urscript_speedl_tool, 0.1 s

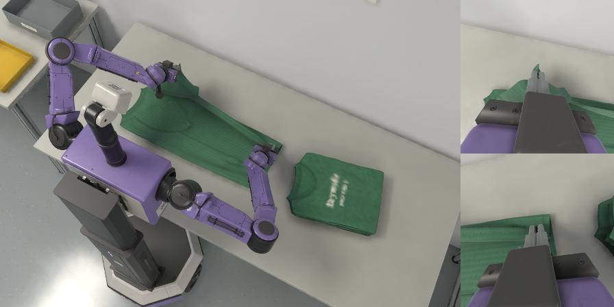R 181 1741 914, 36 65 67, 88 0 -47, 5. L -217 1590 1205, 36 64 68, 88 0 -47, 3. Base. Camera 2582, 0 89 45, 100 -1 0

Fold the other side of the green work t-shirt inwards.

speedl(in_tool([0.000, 0.000, 0.000, 0.00, 0.00, 0.00]), a=5) # right
rq_move(236) # right
speedl(in_tool([-0.009, -0.001, 0.049, 0.00, 0.00, 0.00]), a=5) # left
rq_move(254) # left
set_base([0.000, 0.000, 0.00])
